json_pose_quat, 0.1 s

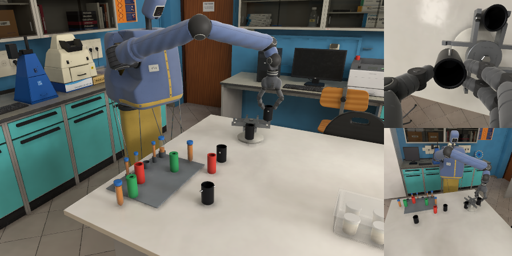R 747 346 1117, -1 -1 -100, -82 -57 2, 44, tips 0 -32 176, 15 34 178, -15 34 178. Base. Camera 1724 -1063 1666, -71 59 -38, 65 76 -2
{"arm": {"position": [0.747, 0.346, 1.117], "rotation": [0.008, 0.887, -0.462, -0.004], "gripper": 0.044, "thumb": [0.000, -0.032, 0.176], "index": [0.015, 0.034, 0.178], "middle": [-0.015, 0.034, 0.178]}, "base": [0.000, 0.000, 0.000]}

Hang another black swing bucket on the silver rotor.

{"arm": {"position": [0.748, 0.346, 1.112], "rotation": [0.008, 0.886, -0.464, -0.004], "gripper": 0.029, "thumb": [0.000, -0.008, 0.168], "index": [0.015, 0.014, 0.173], "middle": [-0.015, 0.013, 0.173]}}
